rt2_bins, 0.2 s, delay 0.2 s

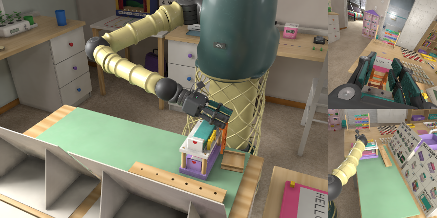R 648 189 186, -7 96 -28, 100 8 1, 40. Camera 1536 444 774, -74 -42 -52, -49 87 -1

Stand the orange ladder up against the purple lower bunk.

0 128 127 128 128 128 128 184
